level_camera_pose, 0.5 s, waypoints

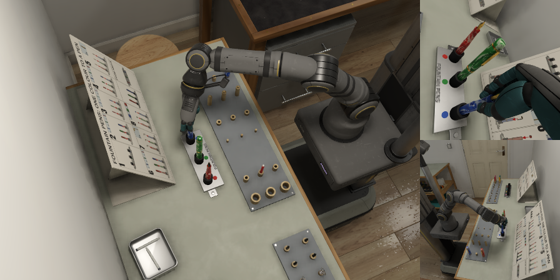R -19 1185 609, 1 100 1, -34 1 -94, 5, tips 12 30 105, 19 47 106, 4 46 105. Base. Camera 2148, 3 90 43, 100 -3 0
R495796402501600501466501406005t500500500i500500500m500500500 B500500500

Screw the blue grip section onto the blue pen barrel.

R495796402500600501407501464000t503515495i498491497m500498499 B500501500
